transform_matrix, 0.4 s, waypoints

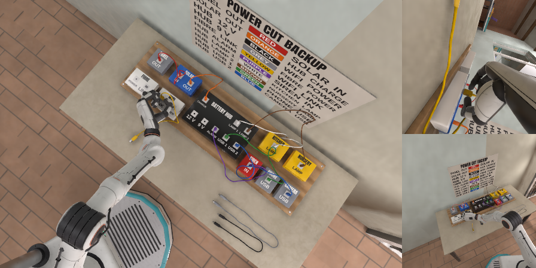R 687 486 69, 86 38 -35, -39 92 4, 12, tips 24 43 155, 25 90 157, 9 62 96, -14 59 84, -31 58 75. Base. Camera 651 96 1277, 7 13 -99, 86 -51 0
matrix: -0.336 -0.388 0.858 0.687 -0.104 0.921 0.375 0.486 -0.936 0.037 -0.350 0.069; gripper: 0.012; thumb: 0.024 0.043 0.155; index: 0.025 0.090 0.157; middle: 0.009 0.062 0.096; ring: -0.014 0.059 0.084; little: -0.031 0.058 0.075
base: 0.000 0.000 0.000

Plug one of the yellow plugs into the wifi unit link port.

matrix: -0.336 -0.387 0.859 0.687 -0.103 0.921 0.375 0.486 -0.936 0.038 -0.349 0.069; gripper: 0.006; thumb: 0.024 0.049 0.155; index: 0.025 0.087 0.157; middle: 0.009 0.061 0.106; ring: -0.014 0.057 0.093; little: -0.030 0.056 0.085
